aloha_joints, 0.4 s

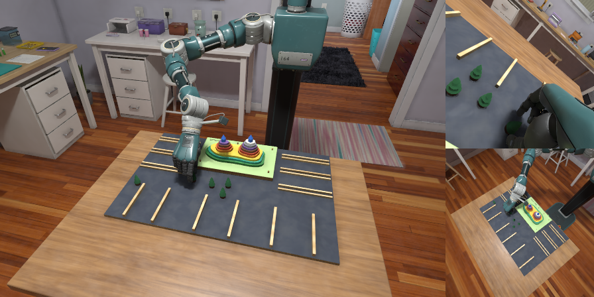R joints 70 59 -85 92 49 -46 49, 629 -275 39, 6 1 -100, 100 0 6, 20, tips 15 22 125, 15 71 126, 6 44 74, -10 40 66, -21 40 59. Torso joints 616. Camera 1282 -30 667, -78 -17 -60, -21 98 0
[1.214, 1.029, -1.487, 1.610, 0.854, -0.810, 0.852, 0.21, 0.015, 0.022, 0.125, 0.015, 0.071, 0.126, 0.006, 0.044, 0.074, -0.010, 0.040, 0.066, -0.021, 0.040, 0.059, 0.616]

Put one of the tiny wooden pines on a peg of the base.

[1.203, 1.025, -1.487, 1.608, 0.834, -0.807, 0.867, 0.21, 0.015, 0.022, 0.125, 0.014, 0.071, 0.126, 0.006, 0.043, 0.074, -0.010, 0.040, 0.066, -0.021, 0.040, 0.058, 0.616]
